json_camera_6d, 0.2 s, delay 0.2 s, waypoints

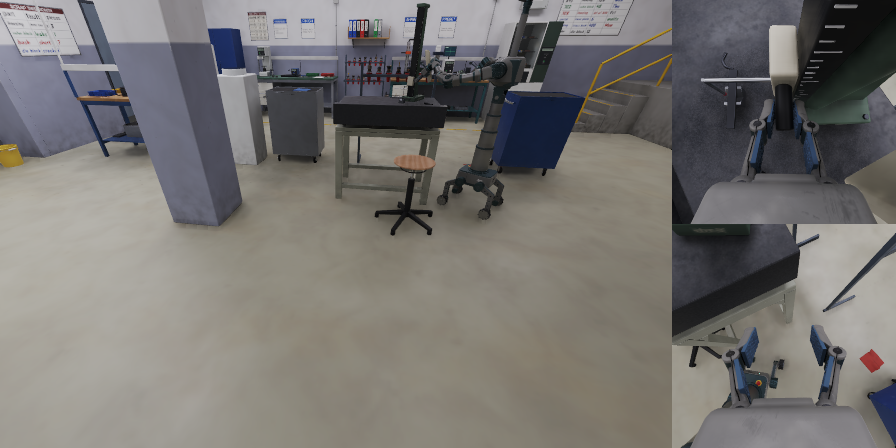R 1305 -1447 2817, -57 44 70, 54 -44 72, 68. L 793 -1406 2743, -53 36 77, 65 -41 64, 23. Base. Camera 1459, 0 -84 -54
{"right": {"position": [1.305, -1.447, 2.817], "rotation": [-0.622, -0.783, -0.007, 0.541, -0.436, 0.719], "gripper": 0.068}, "left": {"position": [0.793, -1.406, 2.743], "rotation": [-0.548, -0.836, 0.018, 0.650, -0.412, 0.639], "gripper": 0.023}, "base": [0.000, 0.000, 0.000]}

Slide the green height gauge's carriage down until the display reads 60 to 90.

{"right": {"position": [1.305, -1.447, 2.817], "rotation": [-0.624, -0.781, -0.009, 0.541, -0.441, 0.716], "gripper": 0.068}, "left": {"position": [0.795, -1.407, 2.744], "rotation": [-0.530, -0.847, 0.037, 0.674, -0.394, 0.625], "gripper": 0.049}, "base": [0.000, 0.000, 0.000]}
